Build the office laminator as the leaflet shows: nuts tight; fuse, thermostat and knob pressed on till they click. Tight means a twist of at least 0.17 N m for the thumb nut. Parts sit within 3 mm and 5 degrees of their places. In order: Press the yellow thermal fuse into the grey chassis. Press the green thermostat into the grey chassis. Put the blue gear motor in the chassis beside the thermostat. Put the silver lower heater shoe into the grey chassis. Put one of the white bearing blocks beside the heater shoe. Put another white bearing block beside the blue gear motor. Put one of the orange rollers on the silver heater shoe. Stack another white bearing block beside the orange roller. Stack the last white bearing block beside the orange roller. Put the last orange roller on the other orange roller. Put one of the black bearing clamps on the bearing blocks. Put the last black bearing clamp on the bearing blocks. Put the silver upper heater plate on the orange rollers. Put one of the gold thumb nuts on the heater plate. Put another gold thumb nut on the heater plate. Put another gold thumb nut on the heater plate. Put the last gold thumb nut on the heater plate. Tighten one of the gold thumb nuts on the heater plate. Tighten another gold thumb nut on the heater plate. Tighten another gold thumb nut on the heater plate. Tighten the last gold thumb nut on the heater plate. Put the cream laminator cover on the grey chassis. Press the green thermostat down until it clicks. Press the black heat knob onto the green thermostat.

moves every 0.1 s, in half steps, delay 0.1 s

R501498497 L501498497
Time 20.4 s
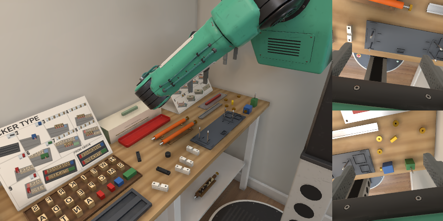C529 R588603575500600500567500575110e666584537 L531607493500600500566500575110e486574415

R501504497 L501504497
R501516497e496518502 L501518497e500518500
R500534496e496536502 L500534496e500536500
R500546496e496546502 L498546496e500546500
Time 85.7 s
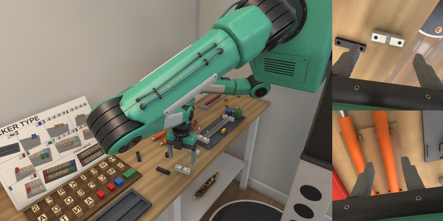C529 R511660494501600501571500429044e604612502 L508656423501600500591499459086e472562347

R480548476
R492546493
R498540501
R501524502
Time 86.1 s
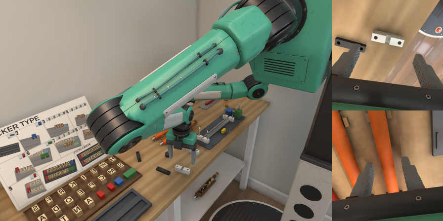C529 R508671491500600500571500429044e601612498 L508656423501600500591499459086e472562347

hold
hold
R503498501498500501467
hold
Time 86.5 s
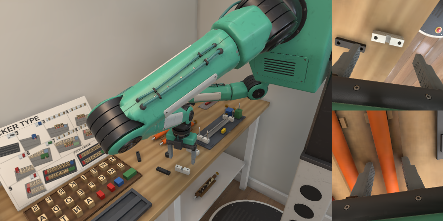C529 R508671491500600500571500429030e601612498 L508656423501600500591499459086e472562347

hold
hold
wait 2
R504474498
R506450499e503498510
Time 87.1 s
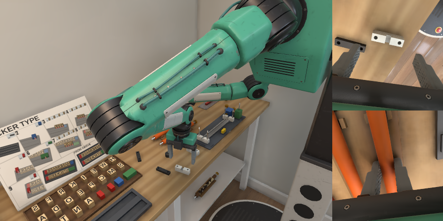C529 R508671491500600500571500429022e601612498 L508656423501600500591499459086e472562347

R522440500e517502516
R546440503500498500500
R569444505
R585446506500498500500
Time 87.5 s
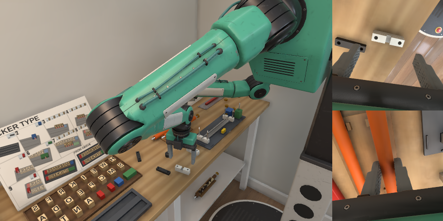C529 R514658492499600500571500430022e609614502 L508656423501600500591499459086e472562347

R595452508500496500500
R600458510e577510523
R601466507501498497500e581506521
R602474505501498497500e583504516
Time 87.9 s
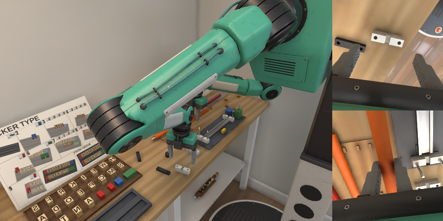C529 R534649494499600500572501431022e626616506 L508656423501600500591499459086e472562347

R601490503499496498500e590502512
R597508504e594498511
R577532508e579496509
R551552509e560496505
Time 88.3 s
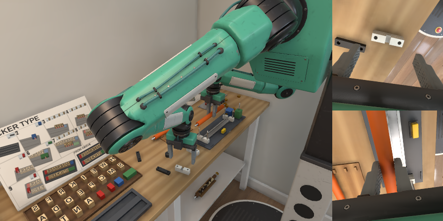C529 R554648495500600500574500433022e645616508 L508656423501600500591499459086e472562347

R525556506e533498500
R508546503
R501526502
hold
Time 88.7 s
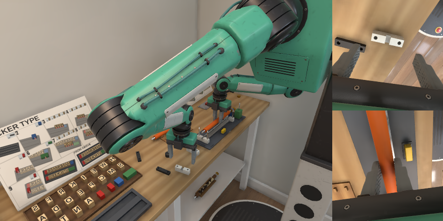C529 R558660496500600500574500433022e650616507 L508656423501600500591499459086e472562347

hold
hold
R504514503500498500500
R504532505
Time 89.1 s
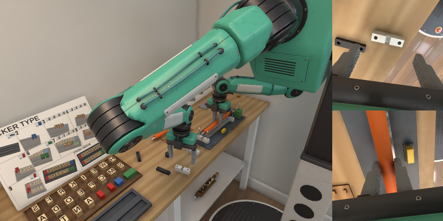C529 R558662496500600500574500433022e650616507 L508656423501600500591499459086e472562347

R504538505
R503530501501500502500
R502516499
R502504499
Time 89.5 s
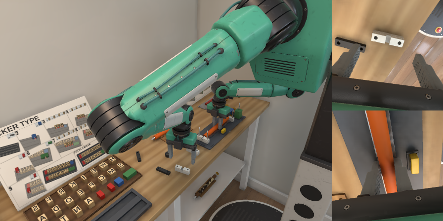C529 R558667497500600500574501433022e651616507 L508656423500600500591499459086e472562347

hold
hold
R500498500
hold
hold
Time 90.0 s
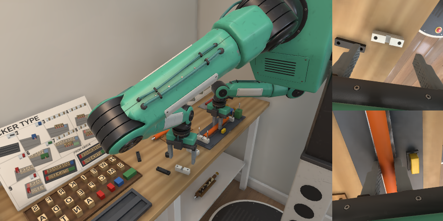C529 R558667497500600500574500433022e651616506 L508656423501600500591499459086e472562347

R503498501
R503500501501500502514
R503500501500500500510
R504500500500500500500
R502498499
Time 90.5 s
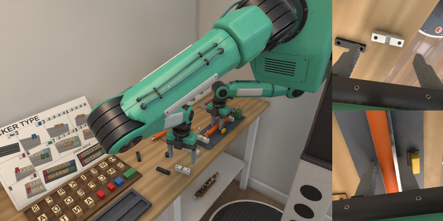C529 R558667497500600500574500433032e651616506 L508656423501600500591499459086e472562347

hold
R502492499 L504512503500504500500
R503484501 L503530507501508502500
R503478501 L505548506501510502500
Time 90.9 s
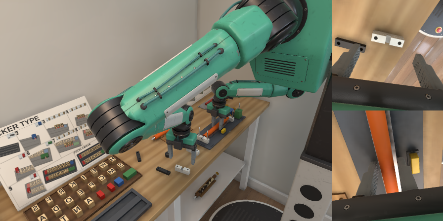C529 R558666497500600501574501433032e651616506 L508658424501600500590499457086e472564349

R503476501 L505558502
R504482500 L504554500
L502544499
R502498499 L502526499
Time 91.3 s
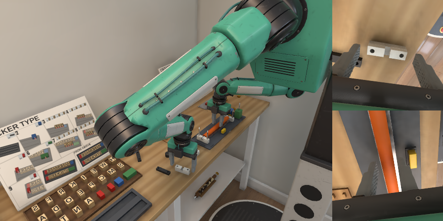C529 R558662497499600501574501433032e651616507 L508671424500600500589500454086e474569352

hold
L503500501
L503498501500500500467
hold
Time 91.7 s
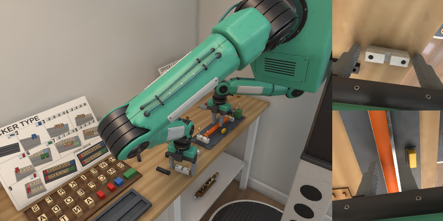C529 R558662497500600501574501433032e651616507 L509672424500600500589500454086e475570352

hold
hold
hold
hold
R505480520 L503472501
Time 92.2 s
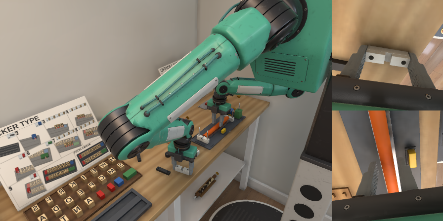C529 R558662497500600501574501433032e651616507 L509672424500600500589500454064e475570352

R506462541 L504444505
R509450569e502484546 L510434517500502500500
R513448587e503478556 L521442534500506500500
R515456601e508476558 L535450559500512500500
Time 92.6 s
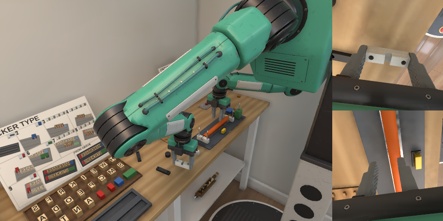C529 R559654507500600501574501433032e652613515 L510662426500600500588500453064e473567352

R516466603e511476555 L547458580498514501500e489528583
R515482606 L553464592498514501500e491536602
R513498607 L554468594500514500500e500536606
R516512608 L555472591500514500500e505534604
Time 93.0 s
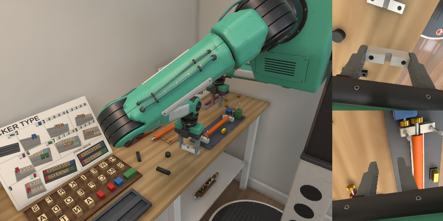C529 R562649530500600500574501433032e654608526 L519653444500600500583500445064e471574372

R518520602 L556474589500512500500e512532605
R515520583 L557474588500512500500e516526608
R510514557500500500500 L556474589503512501500
R505508529 L546478573502510499500
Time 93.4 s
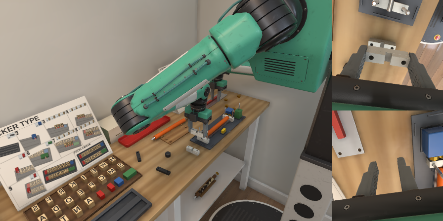C529 R565653550500600500574500433032e656603532 L531648463500600499578500437064e474580394

R502502508 L534482553502508499500
L517488527
R500496496
L501500497500500500500
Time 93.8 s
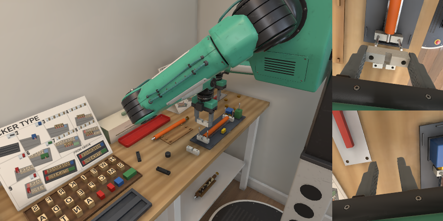C529 R565654552500600500574500433032e656603532 L537645473500600500575500433064e477581403

hold
hold
L501498497
L500498496
R498498496 L498498496
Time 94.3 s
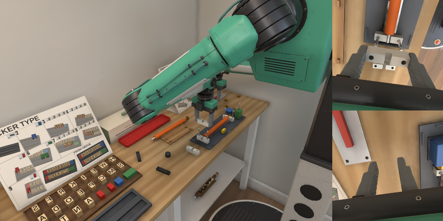C529 R565654552500600500574500433032e656603532 L536645473500600500574500433064e477581403

hold
hold
hold
L501514493
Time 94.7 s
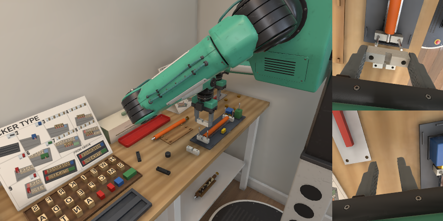C529 R565654552500600500574500433032e656603532 L536645473500600500574500433064e477581403

L502528490
L503532492
L502526495
L501514497
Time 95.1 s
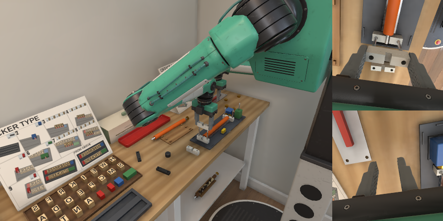C529 R565654552500600500574500433032e656603532 L536651472500600500575500433064e478583401

L501504497498500501500
hold
hold
L501526497
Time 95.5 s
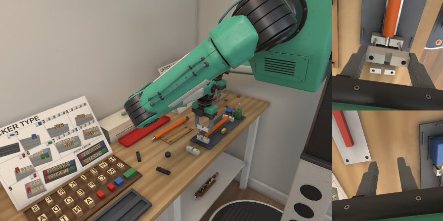C529 R565654552500600500574500433032e656603532 L536652472500600499575500433064e478583402

L498554496
L498558496
L498544496
R501498497 L498526496
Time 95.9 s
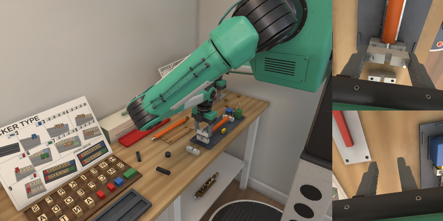C529 R565654552500600500574500433032e656603532 L536662472500600499575500433064e481587401

hold
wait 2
L499498498500500500500
hold
hold
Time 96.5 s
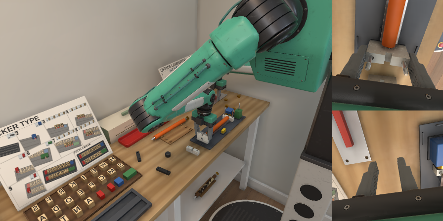C529 R565654552500600500574500433032e656603532 L536663472500600500575500433064e481587400

hold
L501498497
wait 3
L501498497500500500514
L501498497500500500509
hold
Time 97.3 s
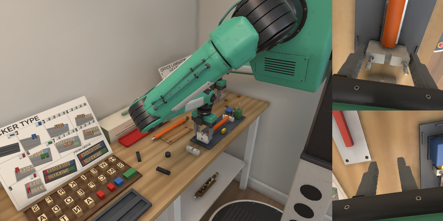C529 R565654552500600500574500433032e656603532 L537663472500600499575500433073e481587400

hold
L499494498
L499476498
L496456497
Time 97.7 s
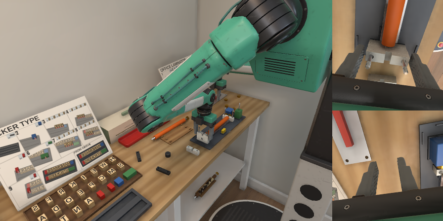C529 R565654552500600500574500433032e656603532 L536661472500600499575500433073e481586400

L498444496
L495446489500498500513
L479466470
L463490451500496500500
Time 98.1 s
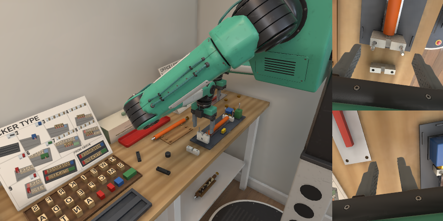C529 R565654552500600500574500433032e656603532 L534651469500600500575500434086e477583397

L451510435500496500500
L449522431500496500500
L457520443
L468514462500498500500
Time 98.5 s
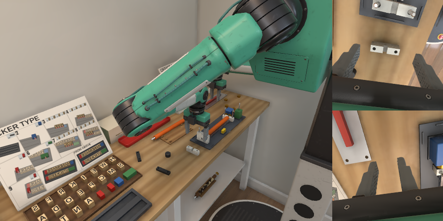C529 R565654552500600500574500433032e656603532 L523655455500600500577500436086e473579382

L484508481
hold
hold
hold
